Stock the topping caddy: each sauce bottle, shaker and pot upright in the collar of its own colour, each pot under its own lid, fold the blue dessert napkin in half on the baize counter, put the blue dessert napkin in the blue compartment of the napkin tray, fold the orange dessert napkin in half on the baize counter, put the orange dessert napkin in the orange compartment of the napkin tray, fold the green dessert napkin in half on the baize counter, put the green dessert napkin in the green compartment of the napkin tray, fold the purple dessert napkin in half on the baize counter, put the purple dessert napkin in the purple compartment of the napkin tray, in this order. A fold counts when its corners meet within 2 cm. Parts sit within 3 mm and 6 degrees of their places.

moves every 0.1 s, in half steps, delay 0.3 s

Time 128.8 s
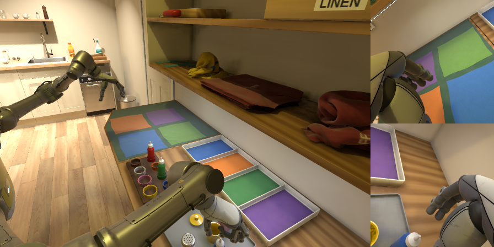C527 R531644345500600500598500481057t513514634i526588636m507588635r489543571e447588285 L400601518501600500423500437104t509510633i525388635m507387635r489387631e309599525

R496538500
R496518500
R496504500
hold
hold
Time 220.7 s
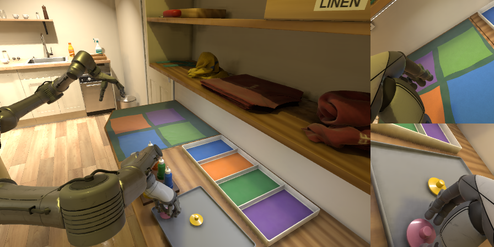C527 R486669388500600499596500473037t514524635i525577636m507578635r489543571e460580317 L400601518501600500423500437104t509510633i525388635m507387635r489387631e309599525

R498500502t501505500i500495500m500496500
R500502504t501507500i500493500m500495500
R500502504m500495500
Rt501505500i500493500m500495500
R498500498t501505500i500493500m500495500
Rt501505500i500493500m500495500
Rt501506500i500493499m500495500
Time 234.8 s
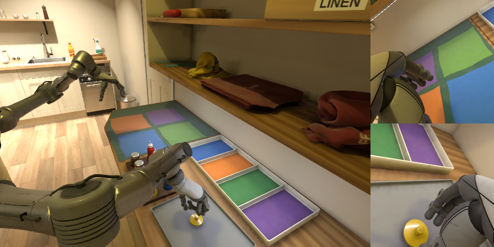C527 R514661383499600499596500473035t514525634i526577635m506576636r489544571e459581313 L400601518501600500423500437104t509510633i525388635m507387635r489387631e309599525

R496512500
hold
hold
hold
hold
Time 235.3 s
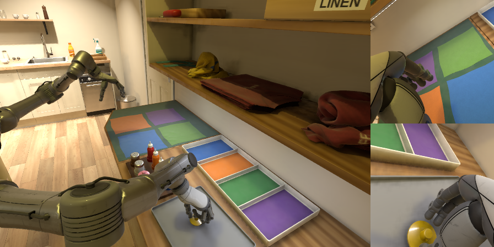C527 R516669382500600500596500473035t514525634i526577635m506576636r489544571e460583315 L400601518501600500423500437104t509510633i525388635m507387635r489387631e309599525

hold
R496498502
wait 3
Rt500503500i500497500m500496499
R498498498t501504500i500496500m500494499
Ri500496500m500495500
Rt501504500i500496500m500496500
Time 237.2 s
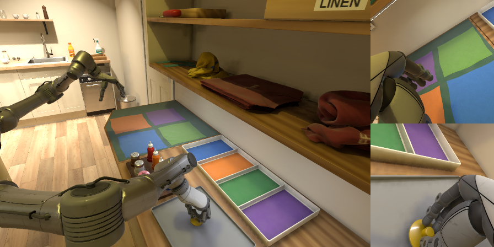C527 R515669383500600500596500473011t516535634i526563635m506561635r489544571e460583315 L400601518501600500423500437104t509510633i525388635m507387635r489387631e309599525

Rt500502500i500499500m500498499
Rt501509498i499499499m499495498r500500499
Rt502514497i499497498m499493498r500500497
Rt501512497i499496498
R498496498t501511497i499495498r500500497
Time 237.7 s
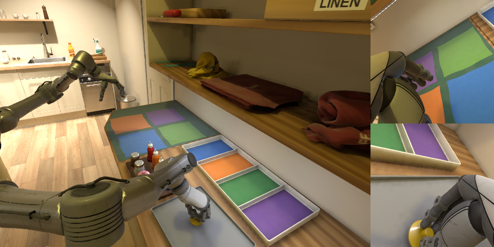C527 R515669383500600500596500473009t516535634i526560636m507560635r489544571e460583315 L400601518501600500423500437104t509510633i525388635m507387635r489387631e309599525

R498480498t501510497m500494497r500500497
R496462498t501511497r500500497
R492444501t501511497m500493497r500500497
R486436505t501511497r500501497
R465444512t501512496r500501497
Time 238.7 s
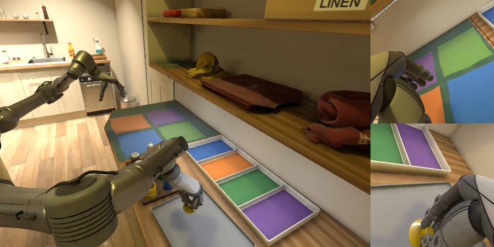C527 R504653386501600500596499473007t516537634i526559635m507560636r489545561e457576312 L400601518500600500423500437104t509510633i525388635m507387635r489387631e309599525

R416486535t501514496e507484542
R420484541t500514496
R427480557t500514496
R434480568t500514496
R441478574t500514496
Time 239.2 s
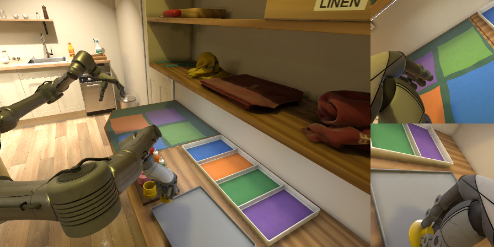C527 R482650395501600500596499473006t516537634i525560635m507559636r489546560e458572319 L400601518500600500423500437104t509510633i525388635m507387635r489387631e309599525

R446484568t500514496
R461502551t500514495
R476518530t500514495
R491526511t500513495
R496526502t500513496
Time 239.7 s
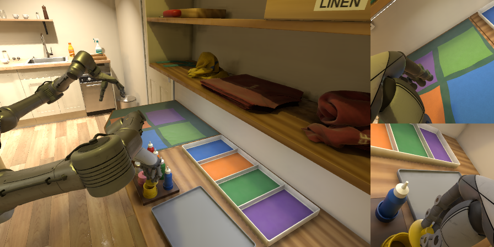C527 R467647412501600499596499473006t516537634i525560635m507559636r489546560e460571338 L399601519501600500423500437104t509510633i525388635m507387635r489387631e309599525

R498516498t499513496
Rt499513496
Rt499514496
Rt499514496
Rt499514496
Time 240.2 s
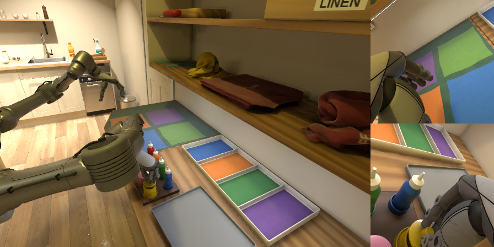C527 R466652414500600499596500473006t516537634i525560635m507559636r489546560e461573341 L399601518501600500423500437104t509510633i525388635m507387635r489387631e309599525

Rt499513496m500492496
R500498498t499513496
R500500496t499513496
Rt499514496i499494498
Rt499514496
Rt499514496
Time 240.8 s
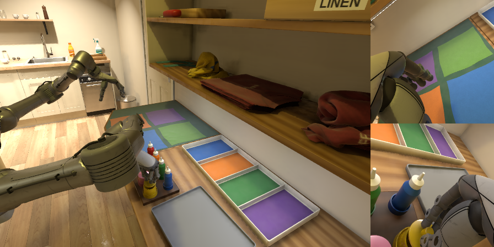C527 R466652413500600500596500473007t516537634i525560635m507559636r489546560e461573341 L399601518501600500423500437104t509510633i525388635m507387635r489387631e309599525

Rt499514495
Rt499514495
R496500498t499514495
R494502498t498513496e499498508
R496504498t498513496
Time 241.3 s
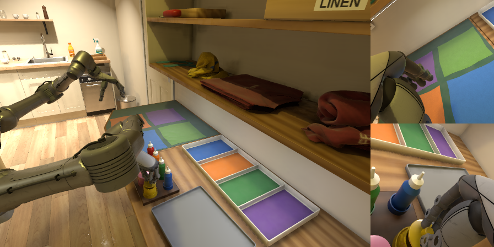C527 R466652413500600500596500473006t516537634i526560635m507559636r489546560e461573341 L399601518501600500423500437104t509510633i525388635m507387635r489387631e309599525

R498504498t498513496
R500506498t498514496
R500506498t498514496
R500506498t498514496
R498506498t498514496
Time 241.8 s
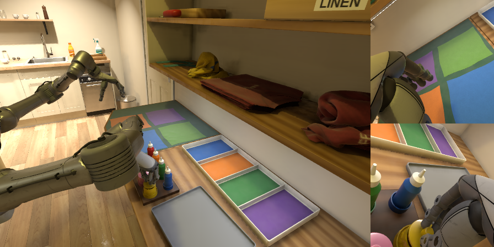C527 R466654413500600500596500473007t516537634i526559635m507559636r489546560e461573342 L399601518501600500423500437104t509510633i525388635m507387635r489387631e309599525

R498506498t498514496
R498506498t498514495
R500506498t498514495
R500508498t498514495i499495498
R500498498t498514495
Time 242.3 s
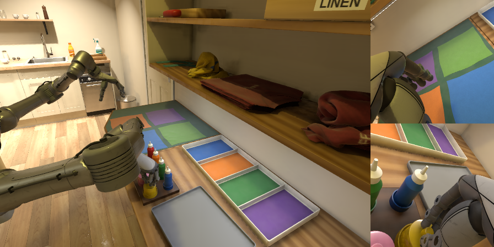C527 R466655413500600500596500473007t516536634i526559635m507559635r489546560e461574342 L399601518501600500423500437104t509510633i525388635m507387635r489387631e309599525

Rt498514495
Rt498514496
Rt498514496
Rt498514496
Rt498514495
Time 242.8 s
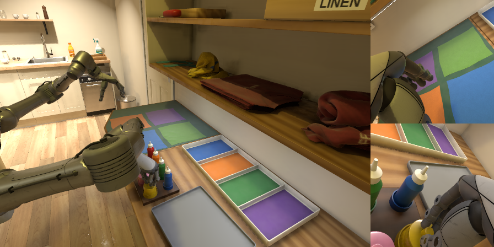C527 R466655413500600499596500473007t516536634i526559635m507559635r489546560e461574342 L400602518501600500423500437104t509510633i525388635m507387635r489387631e309599525

Rt501515496i498494498
R498502498t501515496
Rt501514496
Rt501514496
Rt501514495
R500504498t501514496
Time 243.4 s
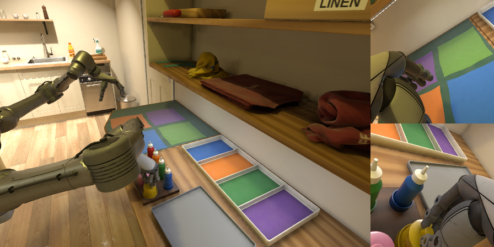C527 R466655413500600500596499473007t516536634i525559635m507559635r489546560e461574342 L399601518501600500423500437104t509510633i525388635m507387635r489387631e309599525

Rt501514496
Rt501515496
Rt501515496
R498502498t501515496
Rt501515495
Rt501514495
Rt501514495
R500498498t501514496
Rt501514496
Rt501514496
Rt501515496
Rt501513496m499493497
Rt500506498i500497499m500497499
Rt500499500i500501500m501500500
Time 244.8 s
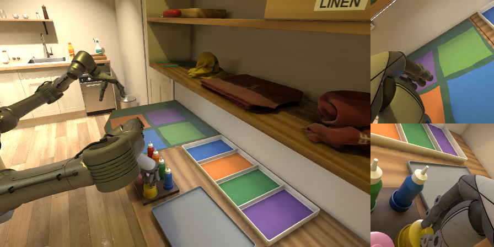C527 R466655413500600499596500473007t516536634i525559635m507559635r489546560e461574342 L399601518501600500423500437104t509510633i525388635m507387635r489387631e309599525

Rm500501500
Rt500499500
Ri500501500m500501500
Rt500498500i500502500m500502500
Rt499495500i500507500m500508500r500499502
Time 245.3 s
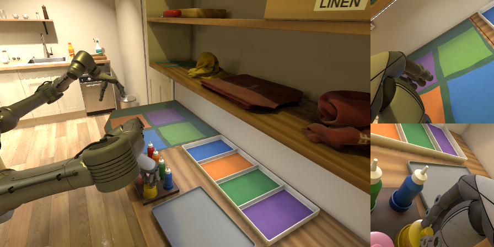C527 R466655413500600500596500473011t516534635i526561635m507561636r489546560e461574342 L399601518501600500423500437104t509510633i525388635m507387635r489387631e309599525

Rt499492499i500511500m500513499r500498505
Rt499491500i500512500m500513500r500499506
Ri500509500m500509500r500499506
Rt500497500i500505500r500499506
Rt500501500
Rt500501500
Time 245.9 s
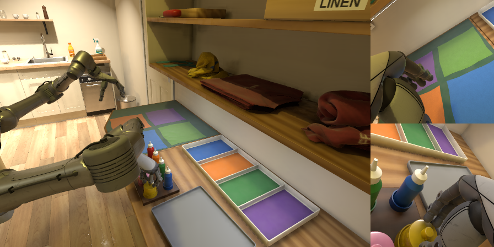C527 R466655413500600500596500473034t514524634i526574635m507575635r489544567e461574342 L399601518501600500423500437104t509510633i525388635m507387635r489387631e309599525

Rr500500501
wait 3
R498498498
R498490498
R498480498
R498470498
R498462498
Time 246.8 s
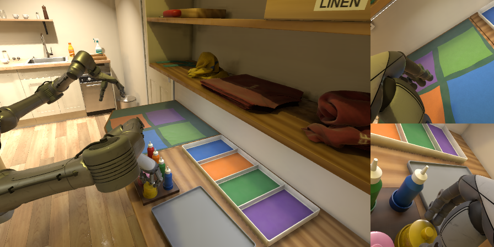C527 R466655413500600500596500473036t514525634i526576635m507577635r489543571e461574342 L400601518501600500423500437104t509510633i525388635m507387635r489387631e309599525

R500460500
R500462500
R500474498
R498488498
hold
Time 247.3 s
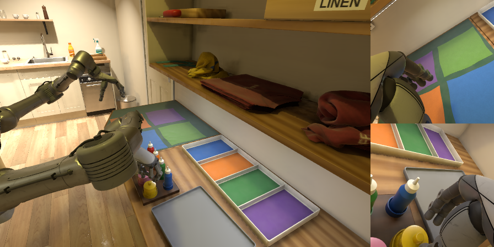C527 R466646413500600500596500473036t514525634i526576635m507577635r489543571e460570340 L399601518501600500423500437104t509510633i525388635m507387635r489387631e309599525

hold
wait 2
Lr499514501
Lr499542493
Li501500500r500565465
Lr501551445
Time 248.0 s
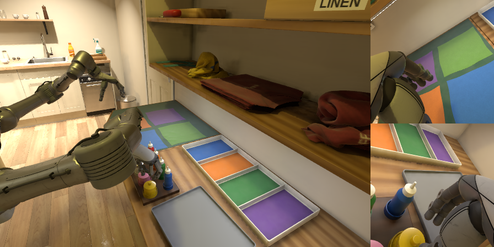C527 R466645413500600500596500473036t514525634i526576635m507577635r489543571e459569340 L399601518501600500423500437104t509510633i525388635m507387635r489387631e309599525

Lr502525454
hold
Lr501501493
Rt500501500i500499500m500499500 Lt500497501i500501501m500501500r500500494
R488492499 L500504496500504500500t501494501i500505501m500504500
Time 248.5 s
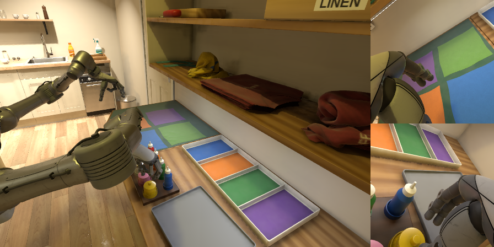C527 R466645413500600500596500473036t514525634i526576635m507577635r489543571e459570340 L399601518501600500423500437104t509510633i526388635m507387635r489457578e309599525

R472484502500498500500 L500514494500508500500t501491501i500508501m500508500e488500501
R452478509500494500500e493486520 L501526492500516500500t502490500i500509500m500510500
R437474514500494500500 L503534492500520500500t502491499m500511500
R427478525500490500500 L505544490500524498500t501491500m500510500
R426490539498484500500 L507552488500528498500t501491500i500503499m500511500
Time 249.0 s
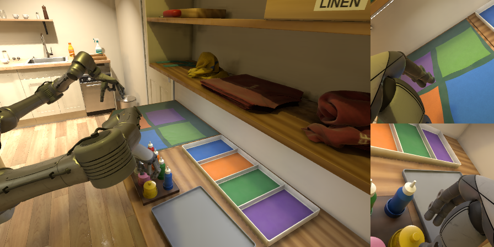C527 R463643414500600500597500474034t514526634i526575635m507576635r489543571e458568341 L400604518500600500420500440090t510502634i525397638m506393635r489457571e306600525

R425496551498480500500 L507550488500528500500t502490500i500507499m500511500
R423500557500480500500 L507546488500528500500t502490500i500510500m500511500
R423502557500480502500 L507546488500528498500t502490500i500510500m500511500
R423500557500480502500 L507548486500528498500t502491500i500510500m500511500
R424500559502480502500 L507548484500528500500t501491500i500511500m500505500
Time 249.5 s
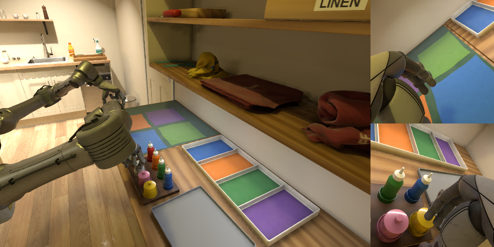C527 R444640423501600499599499487034t514526634i526575635m507576635r489543571e456565357 L402616515500600500408500460063t512487634i526405635m506411635r489457571e303608526

R424500559502480500500e471494578 L509548483500528500500t500498500i500511500m500505500
R425500557500480500500 L509550485498528500500t500498500i500505500
R425504555500480500500 L507550486498528500500t500501500m500501500
R427514553502486502500 L507550486500528500500t501491499i500504499m500504499r500500499
R427522549 L507550486500528498500t500499500i500502500m501500500r500500501
